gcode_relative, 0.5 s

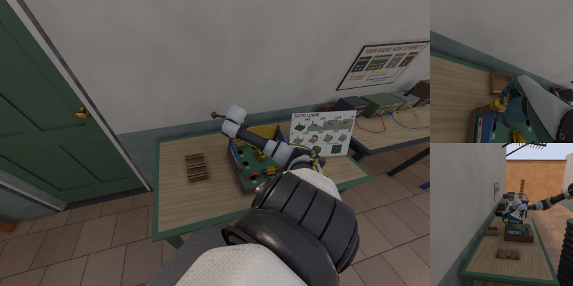R 410 -577 215, 0 0 -100, 54 -84 0, 18, tips 15 24 125, 15 69 126, 6 45 69, -10 42 62, -22 41 56. Base. Head -46 46. Camera 48 -64 772, 48 -50 -72, -72 -70 0

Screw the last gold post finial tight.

G91 G1 X0.0 Y0.0 Z0.0 A0.0 B0.0 C0.0 S2.1
M100 (thumb) -11.5 12.9 -0.7
M100 (index) 12.4 -13.1 -1.9
